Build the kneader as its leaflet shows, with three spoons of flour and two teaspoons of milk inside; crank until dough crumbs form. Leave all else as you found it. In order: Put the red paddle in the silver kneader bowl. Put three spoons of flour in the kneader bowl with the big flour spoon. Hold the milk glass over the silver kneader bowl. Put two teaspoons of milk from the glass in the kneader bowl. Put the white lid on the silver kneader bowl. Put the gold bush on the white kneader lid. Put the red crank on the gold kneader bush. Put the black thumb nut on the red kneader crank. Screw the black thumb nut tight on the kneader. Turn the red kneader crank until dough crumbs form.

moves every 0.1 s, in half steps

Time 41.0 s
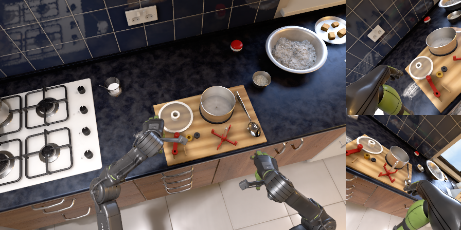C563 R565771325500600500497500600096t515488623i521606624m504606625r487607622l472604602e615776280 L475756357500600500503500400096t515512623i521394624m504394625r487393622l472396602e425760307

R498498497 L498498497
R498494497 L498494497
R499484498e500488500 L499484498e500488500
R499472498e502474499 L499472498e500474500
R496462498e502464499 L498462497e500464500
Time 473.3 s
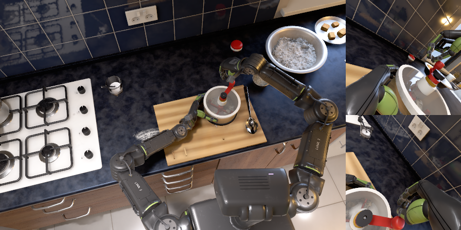C563 R549774433500600500437500578003t516539624i523556625m506556625r490540566l478539559e624737368 L531800412594526524525500403096t515527614i521383618m504385620r488387618l472394601e439767329

R572500429 Lm501502501
R558500409t499498501m500500501
R534498397 Lr500499500
R508496391e544494466
R478496393t500499500
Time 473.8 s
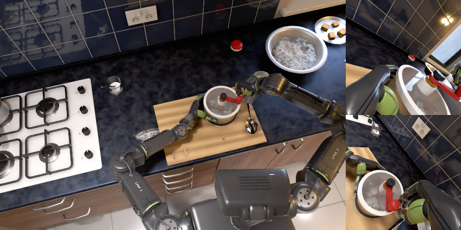C563 R561774409500600501437499578005t514537625i524557625m506557626r490540566l478539559e644739355 L531800412593526524525500403096t514527614i521384618m504385620r488387618l472394601e439767329

R455496402 Lt500500499r500501500
R437498422t501500500
R423498447 Lm500502501
R412498477 Lr500499500
R409498504e418484547 Lt501503499i500507503m500504501
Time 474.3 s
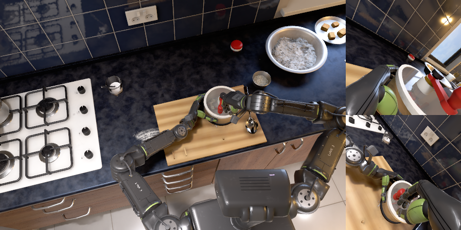C563 R543773392500600500437500578004t515537625i523555625m506556626r490540566l478539559e634736362 L532800412594526524524500403096t514525615i521383618m504384620r488387618l472394601e439767329

R412498536e416484541
R421498561 Lr500501500
R442498581 Lm500502500
R463496593m500502500 Lm500501500
R489496601 Lt500499500r500499500
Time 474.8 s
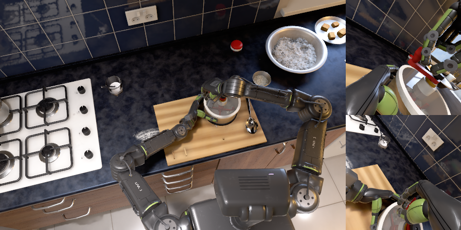C563 R525773410501600499437501578004t515537625i523556625m506556625r490540566l478539559e614735371 L531800412594526524525500403096t515528614i521384619m504386620r488388618l472394601e439767329

R515500603m500502500
R542500593e498510501
R563498578e513506498 Lr500501500
R580498553e534510493 Lt501502499m500502501
R588498530t499501499m500499500e550510487
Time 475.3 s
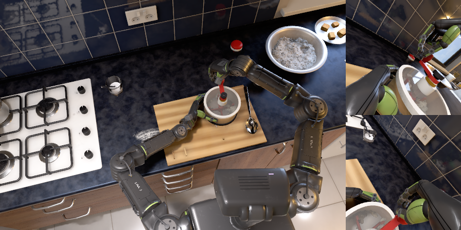C563 R537774433500600499437501578005t516536625i523556625m506558625r490540566l478539559e614737371 L531800412594526524524500403096t514527614i521384619m504385620r488388618l472394601e439767329

R590498499t498501499 Lr500499500
R587498470 Li501505502
R579496441
R565496419t499499500 Lr500501500
R542496401 Lt501500500i500505502
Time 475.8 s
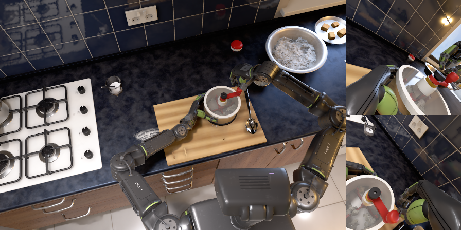C563 R559774423500600501437499578003t514538624i523556625m506557625r490540566l478539559e636739361 L531800412593526524525500403096t515528614i521384619m504386621r488387618l472394601e439767329

R518496391t500498501e557498459
R489498392e533492474 Lr500499500
R465500397e504492495
R446500414t501500500e477492516
R428496434e454484533 Lr500501500
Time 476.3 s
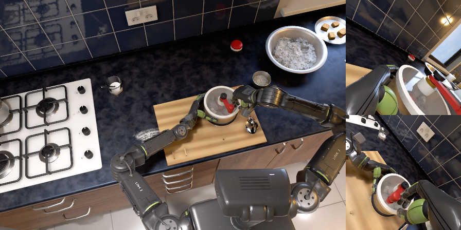C563 R554774396500600501437500578005t514536625i523557625m506557625r490540566l478539559e642738356 L532800412593526524525500403096t515528614i521384619m504386621r488387618l472394601e439767329

R414496463
R407496490
R409498521 Lr500499500
R418498544
R433498568
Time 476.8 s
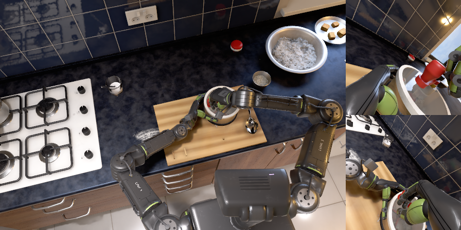C563 R531773398500600500437501578004t515537624i523556625m506555625r490540566l478539559e622735368 L532800412594526524525500403096t515528614i521385619m504386621r488387618l472394601e439767329

R451498587e435502522 Lr500501500
R475500599e453502514
R500498603
R528496598m500501501 Lr500499500
R552496586m500502501
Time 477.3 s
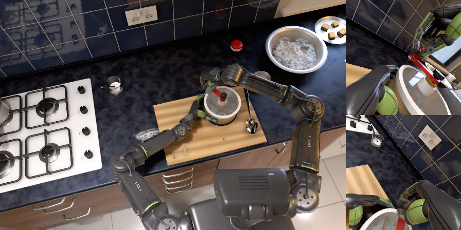C563 R526773424501600499437501578004t515537624i523556625m506556625r490540566l478539559e610736372 L531800412594526524525500403096t515528614i521385619m504386621r488388618l472394601e439767329

R572498566
R584500545t499501500 Lr500501500
R589498515m500499500e559506483
R591496486e573504475
R586496456e583504465 Lr500499500
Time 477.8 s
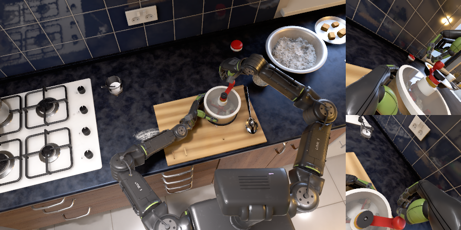C563 R548774433500600500437500578003t516538624i523556625m506557626r490540566l478539559e623739368 L531800412594526524525500403096t515528614i521385619m504386621r488388618l472394601e439767329

R576498431
R555500412
R531498399t499498500 Lr500501500
R505498393
R488498398t500498500 Lm500501500
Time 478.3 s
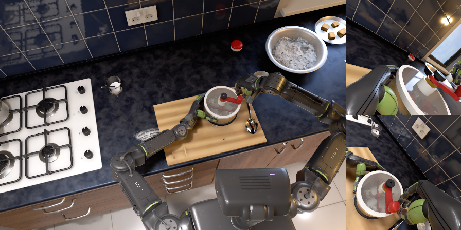C563 R561774409500600501437499578004t514537624i523556625m506557626r490540566l478539559e643740356 L532800412593526524525500403096t515528614i521385619m504386621r488388618l472394601e439767329

R486498436t501499500 Lr500499500
R494498477t501500500
hold
Lr500501500
hold
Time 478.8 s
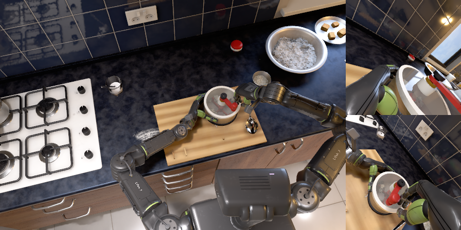C563 R559774402500600500437500578005t515537624i523556625m506557626r490540566l478539559e644740355 L532800412594526524525500403096t515528614i521385619m504386620r488387618l472394601e439767329

hold
R498496497 Lr500499500
Lt499500500
R498498497
Ri501499500 Lr500501500
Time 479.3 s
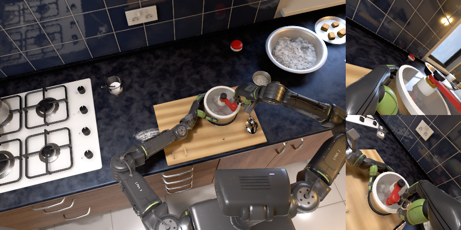C563 R559774401500600500437500578005t515537624i523556625m506557626r490540566l478539559e644740355 L532800412594526524525500403096t514528614i521385619m504386620r488387618l472394601e439767329

Lt500499500i501505502
hold
Lr500499500
Lt501501499
Ri499500500 Li500507503m500503501
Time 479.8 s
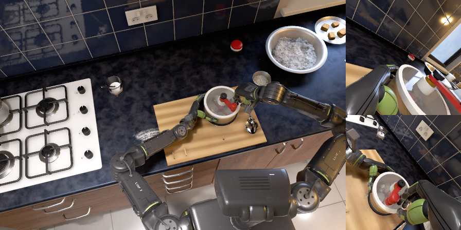C563 R559774401500600500437500578005t515537624i524556625m506557626r490540566l478539559e644740355 L532800412594526523524500403096t515525615i521383618m504385620r488387618l472394601e439767329

Lt500503498r500501500
hold
hold
Lt502501499m500502500r500499500
Lt503501499i500505502
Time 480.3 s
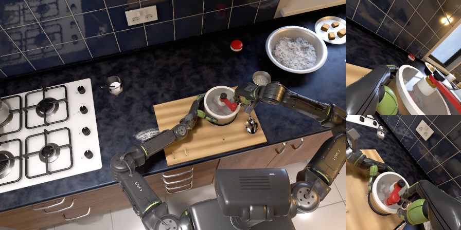C563 R559774401500600500437500578005t515537624i523556625m506557626r490540566l478539559e644740355 L532800412594526524524500403096t514526614i521384619m504386620r488388618l472394601e439767329

Li500506502
Lr500501500
R485494479e493492505 Li500505502m500501501
R458488444e480482514 Lt504500500
R431486434e458480530 Lr500499500
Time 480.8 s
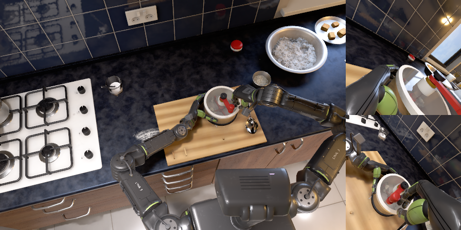C563 R554773396500600500437500578005t515537624i523556625m506557626r490540566l478539559e642738356 L532800412594526524525500403096t514528614i521385618m504386621r488388618l472394601e439767329

R414492456e434484545 Lm499501500
R407500490i501501500e420490550
R408502519e415494546 Lt502502499r500501500
R418500544e416496538 Lm500502501
R433498568m500501500e425500529 Lt501501499
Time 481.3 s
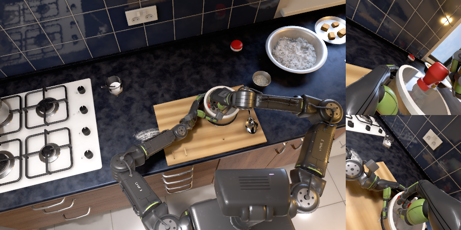C563 R531772397501600500437501578004t515537624i524556625m506555625r490540566l478539559e622735368 L531800412594526524524500403096t516528613i521385619m503386620r488388618l472394601e439767329

R452498588i499500500e441502520 Lt500498501i500507503m501503501r500499500l500501501
R473500600 Lm501503501
R500500603m501502500
R526500602 Lr500501500
R551500589 Li500507503
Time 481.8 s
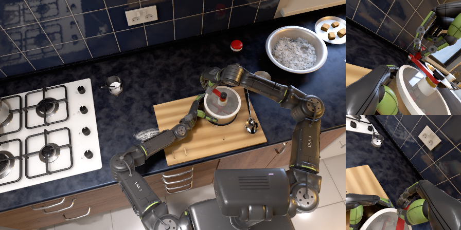C563 R526773424501600499437501578005t515537624i523557625m507557625r490540566l478539559e610737372 L531800412594526524525500403096t515527614i521385619m504386621r488387618l472395602e439767329

R572498569m500501500
R586496544m499500500
R589498515t499501500m499499500e559504483
R589498483
R585496454
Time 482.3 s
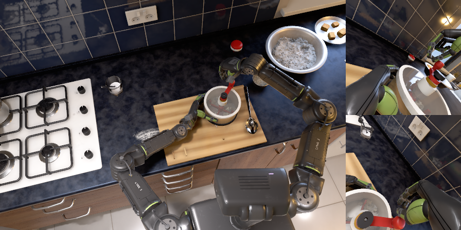C563 R548773433500600500437500578003t516538624i523557625m506557625r490540566l478539559e623739368 L531800412594526524525500403096t515527614i521385619m504387621r488388618l472395602e439767329

R573496430t498499500
R554496410
R530496397
R506496392e541492468
R479496395t501498501 Lt499499501r500499500
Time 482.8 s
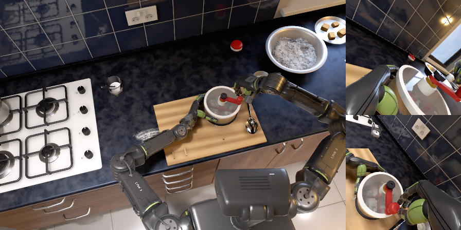C563 R560773409500600501437499578003t513538624i523557625m506556625r490540566l478539559e643740356 L531800412594526524525500403096t515527614i521385619m504386621r488388618l472395602e439767329

R457498403
R437498422t501500500
R422498445i500498500
R413500474
R410502505i501500500
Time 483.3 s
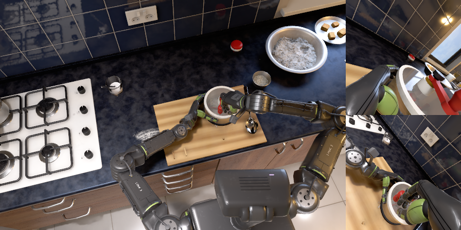C563 R542773391500600500437500578003t515537624i523555625m506556625r490540566l478539559e633737363 L531800412594526524524500403096t515527615i521385619m504386621r488387618l472395602e439767329

R416502533e416492541
R426500558i500501500e426492531
R444498580m501501501
R468498597m501502501
R494496605
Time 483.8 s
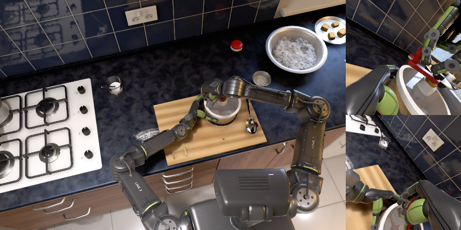C563 R524773410501600499437501578004t515537624i524556625m507556625r490540566l478539559e613736371 L531800412594526524524500403096t515527615i521385619m504387621r488387618l472395602e439767329

R517498606
R540498594
R559496576
R576496554e531504492
R587498529e550502487
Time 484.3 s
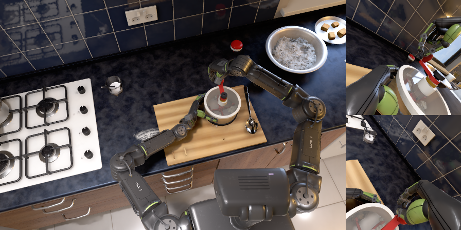C563 R536773433500600499437501578005t516537624i524556625m507557626r490540566l478539559e614739372 L531800412594526524524500403096t515527615i521385619m504387621r488387618l472395602e439767329

R590498499m499499500
R588498472
R578496444
R565496419
R544494400
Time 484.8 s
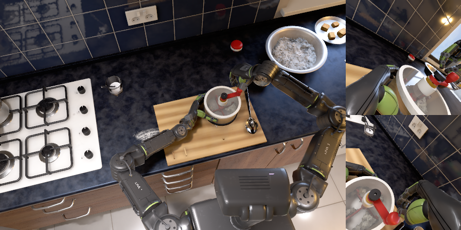C563 R558773423500600501437499578003t515538624i524556625m506556626r490540566l478539559e635741362 L531800412594526524524500403096t515527615i521385619m504387621r488387618l472395602e439767329

R521494392e555496460
R492496393t500498501e531490475
R467498398
R446498414t500499500
R429496432t501501500
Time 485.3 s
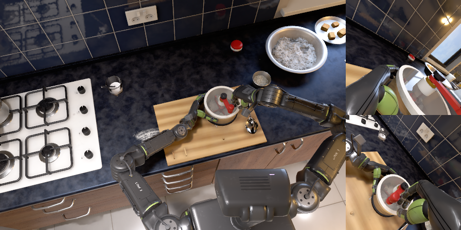C563 R554773396500600501437500578005t514536625i524557626m506556626r490540566l478539559e642739357 L531800412594526524524500403096t515527615i521385619m504387621r488387618l472395602e439767329

R416498459i500499500
R407500488
R410500518e414488544
R418500547e420488535
R434500572
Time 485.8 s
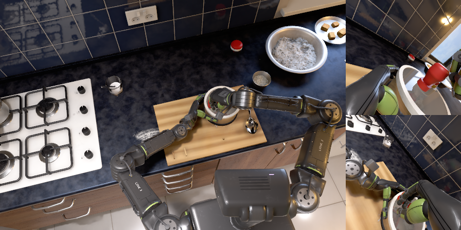C563 R531773397500600500437501578003t515537625i524556626m506555625r490540566l478539559e622736369 L531800412594526524524500403096t515527615i521385619m504387621r488387618l472395602e439767329

R451498589m501502500
R474498597m501503500
R499498602
R527500599
R551500589
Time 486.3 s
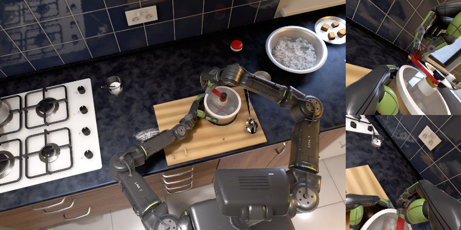C563 R526773424501600499437501578004t515537625i524556626m507557625r490540566l478539559e610738373 L531800412594526524524500403096t515527615i521385619m504387621r488387618l472395602e439767329

R571498568e525508494
R585496543m500499500e543502489
R570498522t499500499
R535498507t498500499
hold
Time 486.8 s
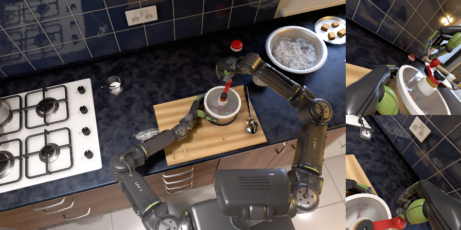C563 R542773435500600500437500578003t516538624i524556626m507557625r490540566l478539559e617740371 L531800412594526524525500403096t515527615i521385619m504387621r488387618l472395602e439767329

hold
hold
hold
Rt500499501
R502498496
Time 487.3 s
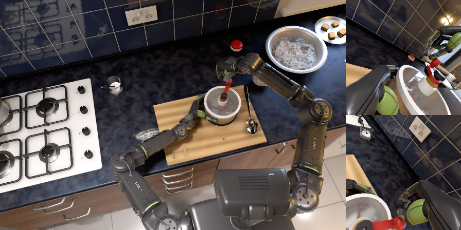C563 R542773435500600500437500578004t514538624i524556626m507557625r490540566l478539559e617740371 L531800412594526524524500403096t515527615i521385619m504387621r488387618l472395602e439767329

Rt501499501
hold
hold
hold
hold
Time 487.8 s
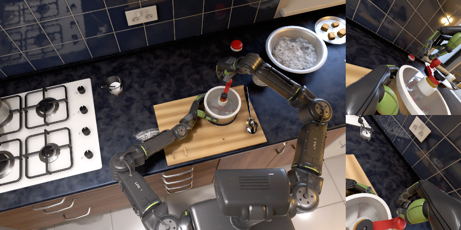C563 R542773435500600500437500578004t515537625i524556626m507557625r490540566l478539559e618740370 L531800412594526524524500403096t515527615i521385619m504387621r488387618l472395602e439767329

hold
Rt500500499
hold
hold
R531496488e526494491
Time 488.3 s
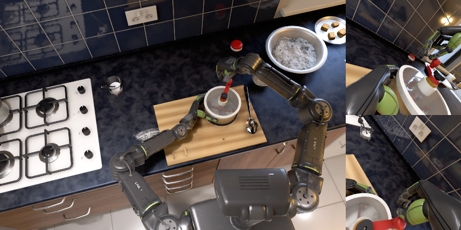C563 R542773435500600500437500578004t515537624i524556626m507557625r490540566l478539559e618740370 L531800412594526524524500403096t515527615i521385619m504387621r488387618l472395602e439767329

R575496474
R593494451t499499501
R581498427
R552496411
R527498397
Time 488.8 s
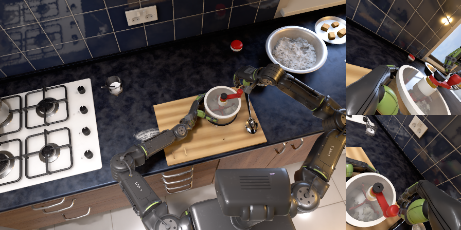C563 R561773419500600501437499578004t514538624i524556626m507557625r490540566l478539559e639741359 L531800412594526524525500403096t515527615i521385619m504387621r488387618l472395602e439767329

R504498392e543496467
R482498392e523492481
R458498407i500499499e495488503
R438500424
R420500449
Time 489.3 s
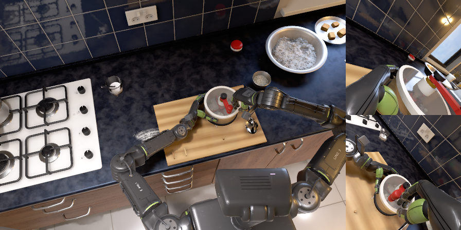C563 R554773394500600500437500578004t515537625i523555625m507557625r490540566l478539559e643739356 L531800412594526524525500403096t515527615i521385619m504387621r488387618l472395602e439767329

R408500478
R408500509
R414498534i500502501
R427498560i500501501
R444498580m500501501e436496524
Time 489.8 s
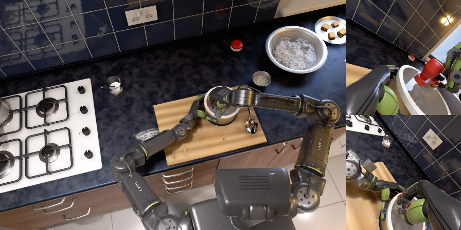C563 R530773399500600500437501578004t515537625i524557626m507555625r490540566l478539559e621738369 L531800412594526524524500403096t515527615i521385619m504387621r488387618l472395602e439767329

R468498597
R491494607
R516494604
R539496595m499501500
R561498575
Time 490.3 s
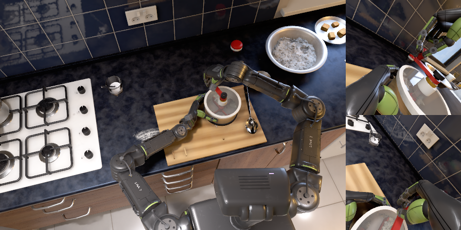C563 R530773427501600499437501578005t515537625i524557626m506556626r490540566l478539559e612738372 L531800412594526524524500403096t515527615i521385619m504387621r488387618l472395602e439767329

R579498552
R589498525e553502484
R594498497m501500500
R589498466t499500500
R577500440
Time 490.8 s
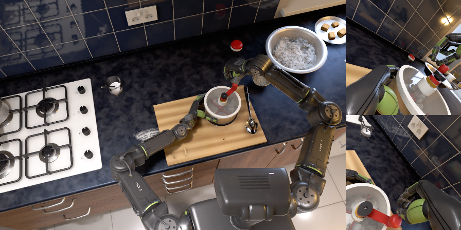C563 R553773431500600500437500578004t515538624i524557626m506557625r490540566l478539559e628740366 L531800412594526524524500403096t515527615i521385619m504387621r488387618l472395602e439767329

R559500418
R541502402t500499500
R518500394
R494496391e535494473
R468494400i500499499e505484494
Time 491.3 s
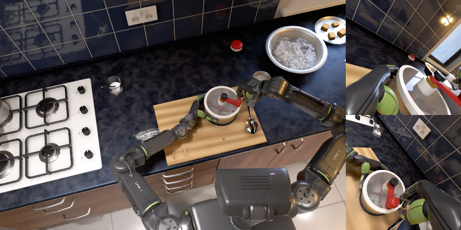C563 R561773405500600501437499578005t515537624i524558626m507557625r490540566l478539559e645741354 L531800412594526524525500403096t515527615i521385619m504387621r488387618l472395602e439767329

R444494415i500498499
R426498438
R413496461
R409498489
R411498520
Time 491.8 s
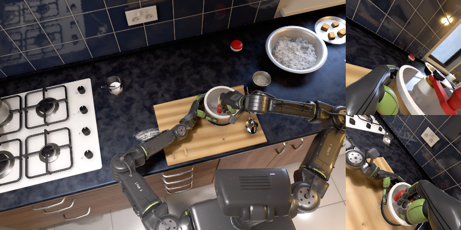C563 R541773392500600500437500578004t515537624i524555625m507556625r490540566l478539559e632738364 L531800412594526524524500403096t515527615i521385619m504387621r488387618l472395602e439767329

R420500550i500501500
R432500571e429496528
R452498591m500501500
R476496603
R504498605
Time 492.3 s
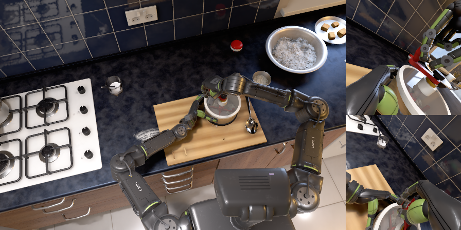C563 R525773413501600499437501578004t515537624i524556625m507556625r490540566l478539559e613738372 L531800412594526524524500403096t515527615i521386619m504387621r488387618l472395602e439767329

R531498601
R554498586
R574498565e527504493
R588496540
R594496511
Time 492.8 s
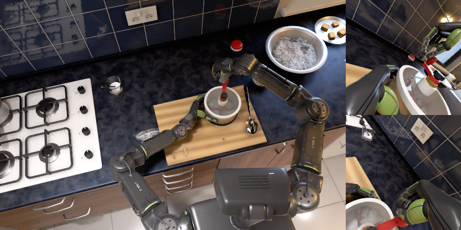C563 R541773434500600500437500578005t516537624i524556625m507557625r490540566l478539559e617740371 L531800412594526524524500403096t515527615i521386619m504387621r488387618l472395602e439767329

R591498479
R584496452
R568496429
R551496410e577502452
R530496397e560494457
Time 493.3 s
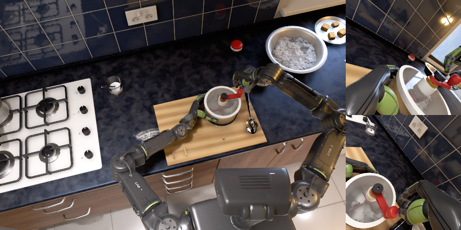C563 R561773420500600501437499578004t514538624i524556625m507557625r490540566l478539559e639742360 L531800412594526524524500403096t515527615i521386619m504387621r488387618l472395602e439767329

R507496389
R480498394
R458500407i500499500
R437500429
R421500451i500499500
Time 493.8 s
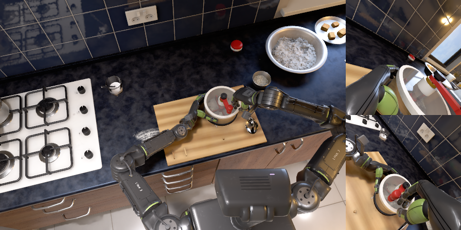C563 R554773394500600500437500578004t515537624i524556625m507557625r490540566l478539559e642740357 L531800412594526524525500403096t514527615i521385619m504387621r488387618l472395602e439767329

R410498478
R406498503e417484549
R414496534e417488542
R427496562i500501500e421496534
R451498555
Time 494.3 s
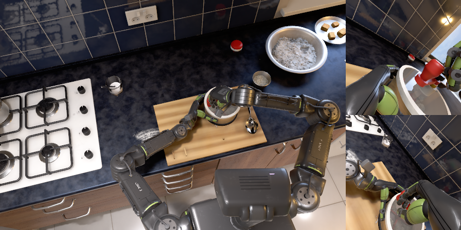C563 R531773400501600500437501578003t515537624i524556625m506555625r490540566l478539559e621738369 L531800412594526524524500403096t514527615i521386619m504387621r488387618l472395602e439767329

R480498524
R498498504
Rm500501501
hold
hold
